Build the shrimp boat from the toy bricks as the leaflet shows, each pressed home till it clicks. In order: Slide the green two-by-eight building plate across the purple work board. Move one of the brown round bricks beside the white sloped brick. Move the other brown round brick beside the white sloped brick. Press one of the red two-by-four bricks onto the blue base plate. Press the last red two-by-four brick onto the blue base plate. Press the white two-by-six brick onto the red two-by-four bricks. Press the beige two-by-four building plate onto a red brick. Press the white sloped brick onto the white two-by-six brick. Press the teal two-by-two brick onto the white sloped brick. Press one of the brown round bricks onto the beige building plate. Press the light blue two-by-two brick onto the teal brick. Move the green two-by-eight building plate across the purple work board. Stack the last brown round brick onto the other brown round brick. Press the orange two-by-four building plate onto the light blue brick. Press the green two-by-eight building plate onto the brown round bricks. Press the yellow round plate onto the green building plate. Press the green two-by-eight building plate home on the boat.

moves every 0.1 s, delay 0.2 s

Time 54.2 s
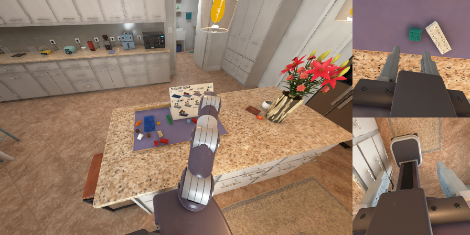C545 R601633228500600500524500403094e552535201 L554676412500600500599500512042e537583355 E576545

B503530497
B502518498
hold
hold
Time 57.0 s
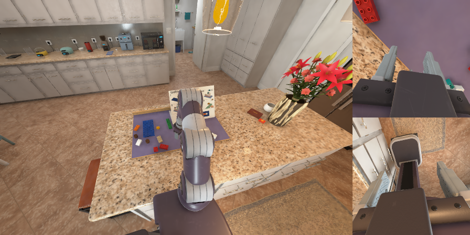C545 R601633228500600500524500403094e552535200 L503682387491599507554499584052e512567344 E576545

L460507476500483503500
L467508481500487503500
L477508488500492502500
L486508493
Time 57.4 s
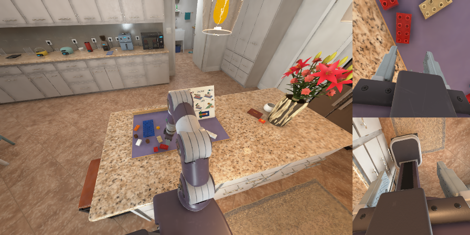C545 R601633228500600500524500403094e552535200 L485685376485599505527499596052e503568341 E576545

L494506497
L498505498500500501500
hold
hold
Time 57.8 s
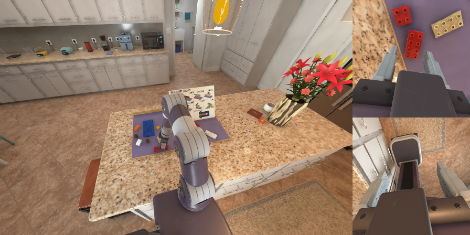C545 R601633228500600500524500403094e552535200 L478689373484599504520500598052e499570340 E576545

hold
hold
L501500500
hold
L501500500
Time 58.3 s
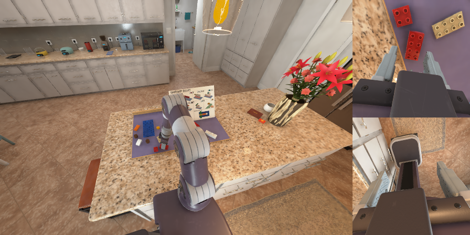C545 R601633228500600500524500403094e552535200 L478690373483599504520500598052e499571341 E576545

hold
hold
hold
L499502502500500500495
L498507504500501500493
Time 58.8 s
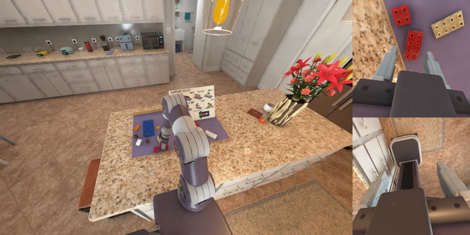C545 R601633228500600500524500403094e552535200 L478690373483599504520500598052e499572341 E576545

L498514504
L497519503
L497517502
L498512499
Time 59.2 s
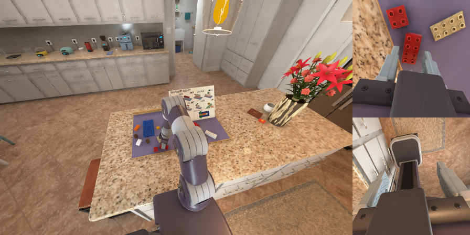C545 R601633228500600500524500403094e552535200 L478695375483599503521500598045e498575343 E576545

L500507498
L500502499501500500460
L500500499501500500460
L500499499500500500460
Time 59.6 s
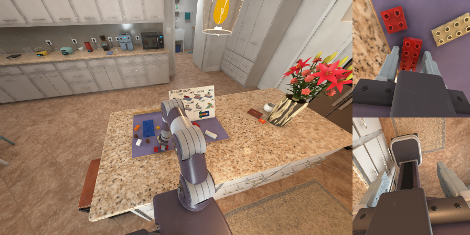C545 R601633227500600500524500403094e552535200 L477700375483599504521500598045e497580345 E576545

L501499499500500500490
L501498499500500500490
L501490499500500500490
L500480501500502500500
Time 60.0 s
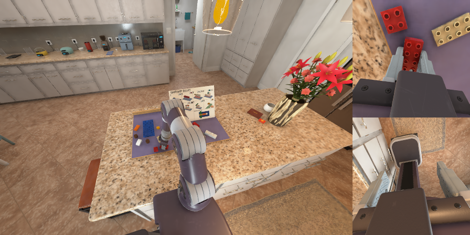C545 R601633228500600500524500403094e552535200 L477700375483599504521500598031e497580345 E576545

L495471507500507500500
L488469512500513500500
L479476520500520500500
L472487526500526501500
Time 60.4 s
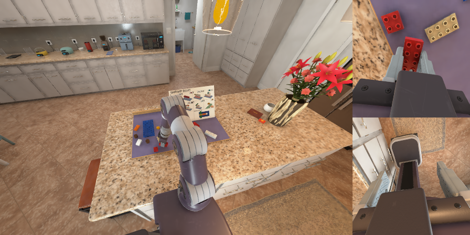C545 R601633228500600500524500403094e552535200 L475691377484599505528499596031e497574343 E576545

L470495530500529501500
L471498531500531500500
L470499531501531500500
L468500531501531501500
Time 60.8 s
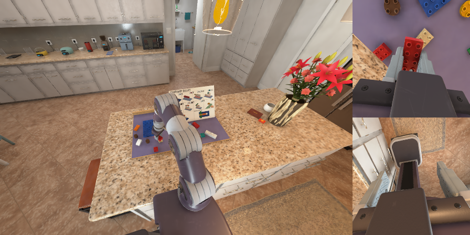C545 R601633228500600500524500403094e552535200 L464686389487599510562500579031e491573344 E576545

L469501531501530501500
L469502531501529501500
L470505529501525501500
L473507525501520501500
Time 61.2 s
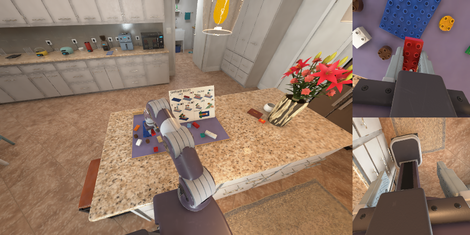C545 R601633227500600500524500403094e552535200 L451687403493599515590500544031e483583348 E576545

L481508517501512501500
L490508510501505501500
L497507504
L500505500
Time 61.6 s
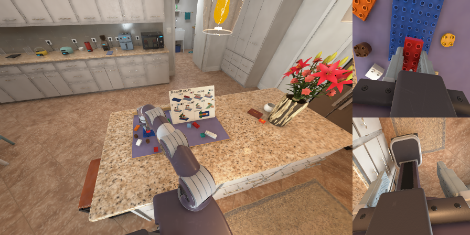C545 R601633227500600500524500403094e553535200 L442690412497599517598500521031e477598350 E576545

L501502499
L501500499500500500500
hold
hold
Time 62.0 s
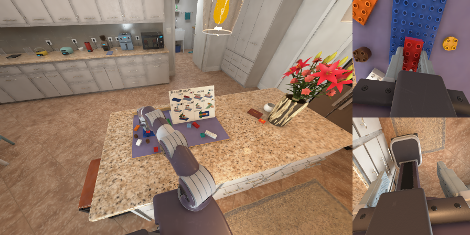C545 R601633227500600500524500403094e552535200 L441692413496598517598500520031e476602351 E576545

L501505498
L501511497500499500500
L501512497
L501508499
L501504501
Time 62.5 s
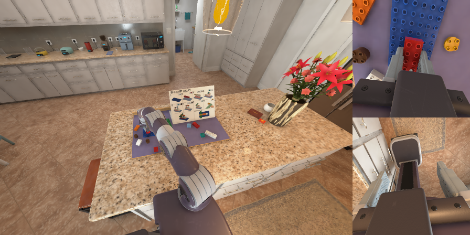C545 R601633227500600500524500403094e553535200 L441695412496599517598500521031e476604352 E576545

L500501502
L499500501
L498500498
L500500497
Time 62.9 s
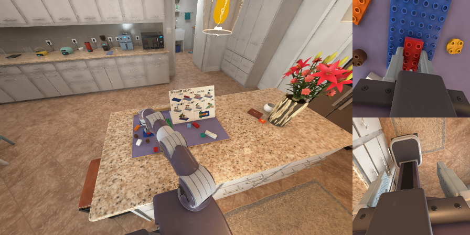C545 R601633227500600500524500403094e553535200 L441697413496599517598500521031e476606352 E576545

L502500496
L504500497
L505500498
L504500500
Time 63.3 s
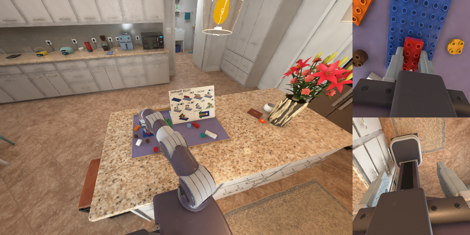C545 R601633227500600500524500403094e553535200 L441698412496598517598500521031e475605352 E576545

L503500502
L501500503
L499500502
L499502500
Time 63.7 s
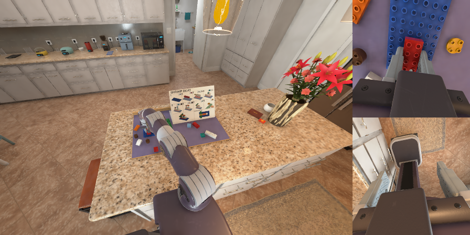C545 R601633227500600500524500403094e553535200 L442698413496598517598500521031e476606352 E576545

L499504498
L500509498
L500513499
L500514499
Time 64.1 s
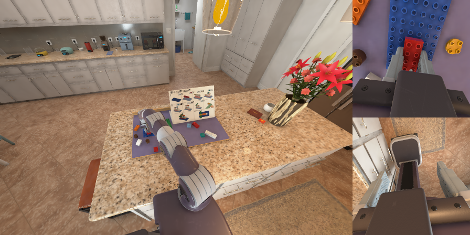C545 R601633228500600500524500403094e552535201 L441698413496598517598500521031e475606352 E576545

hold
L500507499
L500503498
L500502498
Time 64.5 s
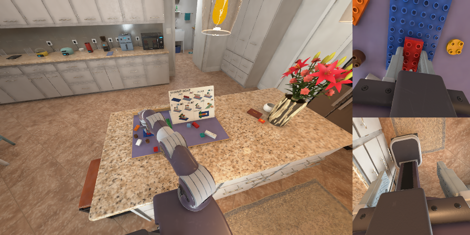C545 R601634228500600500524500403094e552535202 L441699414496598518598500521031e475608353 E576545

hold
hold
L500493498
L501483498499501500500
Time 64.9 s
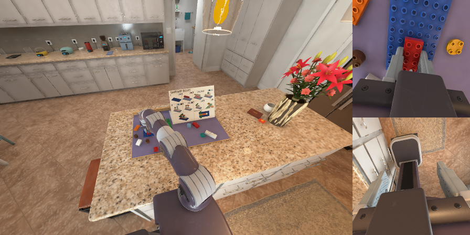C545 R601633228500600500524500403094e552535200 L441698413496598518598500521031e475606352 E576545

L506471497500506500500
L514467493500512500500
L525472488500519500500
L533483484500524500500
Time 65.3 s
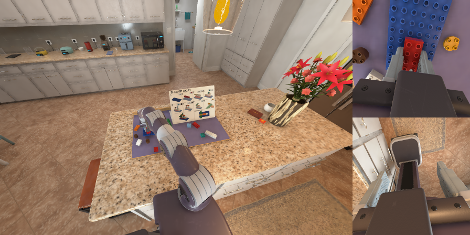C545 R601633227500600500524500403094e553535200 L443693412497598517598500518031e477600351 E576545

L536493483500527500500
L536498484499528499500
L536501484499529499500
L535503484500530500500
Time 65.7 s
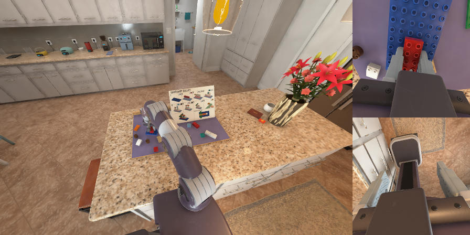C545 R601633227500600500524500403094e552535200 L454685407502598518599501486031e481586349 E576545

L534503483500531500500
L534502484500531500500
L534503484500530499500
L535504485500529499500
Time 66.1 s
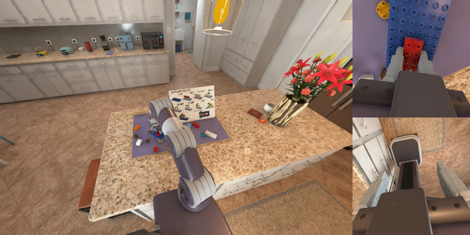C545 R601633227500600500524500403094e552535200 L469687400509599515583501445031e486580347 E576545

L534503484500528500500
L533503483500527500500
L532509484500525500500
L528515486500521499500
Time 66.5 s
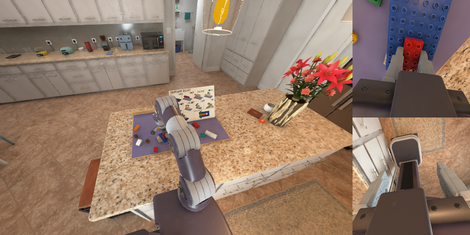C545 R601633227500600500524500403094e552535200 L483688393514599509553501415031e492578347 E576545

L519517491500514499500
L509515495500506500500
L502510498500502500500
L501507497
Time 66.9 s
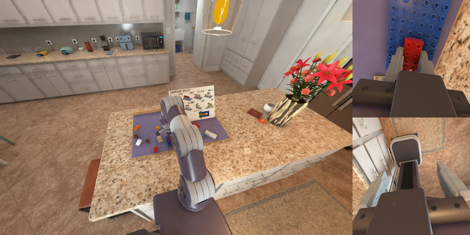C545 R601633228500600500524500403094e552535200 L494694388517598504524500403031e496579349 E576545

L501504497
L501502498
hold
hold
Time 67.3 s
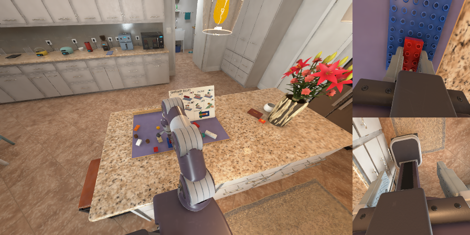C545 R601633227500600500524500403094e552535200 L495698387517599504522500403031e497582350 E576545

L500499499500500500515
L500499499500500500511
L500498499
L500491499
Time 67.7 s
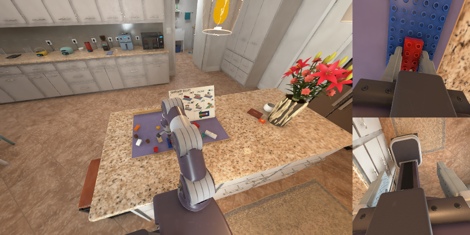C545 R601633227500600500524500403094e552535200 L495698387517598504522500403035e496582350 E576545

L501483500500501501500
L508475505500505502500
L518471511499511503503
L529475520499517505500
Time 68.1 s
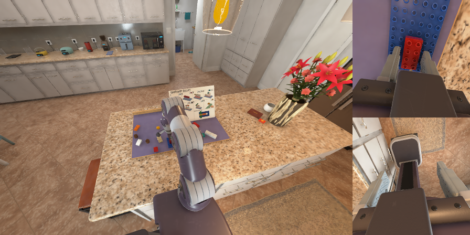C545 R601633227500600500524500403094e552535200 L495695387517599504522500402042e497580349 E576545

L536484526499521507500
L537492529500523507500
L536496530501525507503
L536498528502525507500
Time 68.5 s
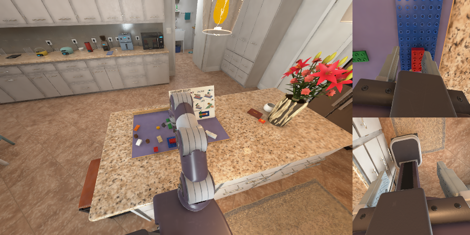C545 R601633228500600500524500403094e552535200 L506685395510600500500500400045e507575351 E576545

L536497527503526508500
L536498527504526507500
L536500529505526507504
L536501530505524506500
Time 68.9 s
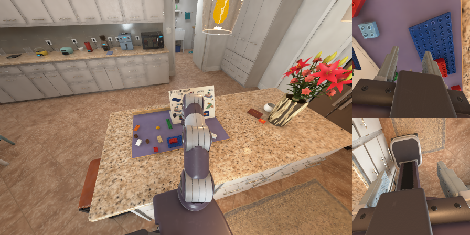C545 R601633227500600500524500403094e552535200 L521684407498600500463499407048e520581355 E576545

L536500531505522505500
L533501528505519504500
L528503524505515503500
L519506517503509501500
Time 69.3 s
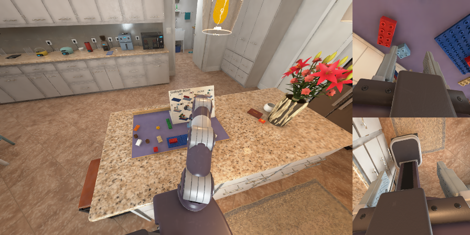C545 R601633227500600500524500403094e552535200 L537684420490599508433499426052e531590358 E576545

L512508510502504500500
L504508504
L500506500
hold
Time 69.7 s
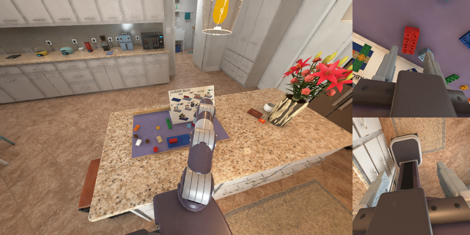C545 R601633227500600500524500403094e552535200 L546687428488598513422499437052e537600360 E576545

L499500499
hold
hold
hold
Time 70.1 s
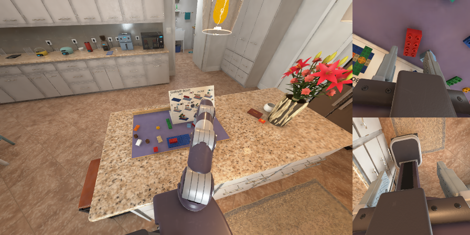C545 R601633227500600500524500403094e552535200 L546689429489598514422500437052e537601361 E576545

hold
hold
L498498498
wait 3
L499504499500500500497
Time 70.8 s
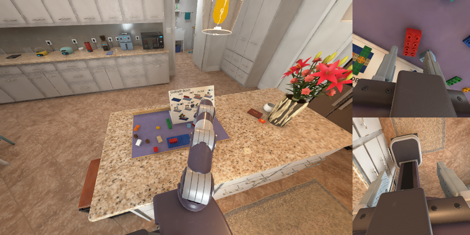C545 R601633227500600500524500403094e552535200 L546689429489598514422500437052e537601361 E576545

L499510499500500500494
L498517500
L498521501
L498519501
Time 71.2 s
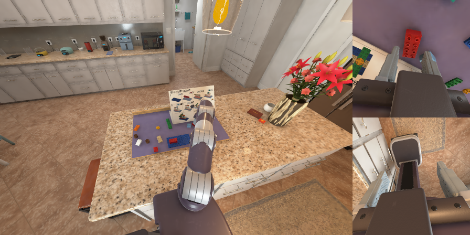C545 R601633227500600500524500403094e552535200 L546691429489598514422500437046e537603361 E576545

L498513501
L498507500
L499503499500500499460
L499499499500500499460
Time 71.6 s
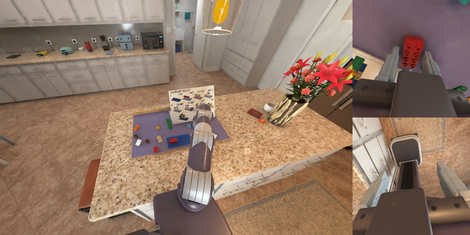C545 R601633227500600500524500403094e552535200 L545699430489598513422500437046e537611362 E576545

L499498499500500500460
L499498499500500500490
L499498499500500500490
L499490498501500500490
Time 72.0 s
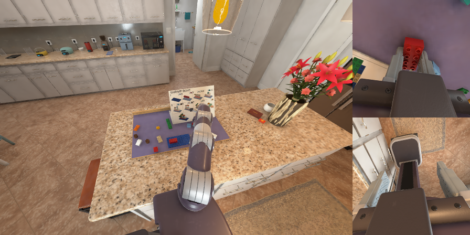C545 R601633227500600500524500403094e552535200 L545700430489599513422500437031e536612362 E576545

L498481496
L494472492500494500500
L488468486499487500500
L480473476499480500500
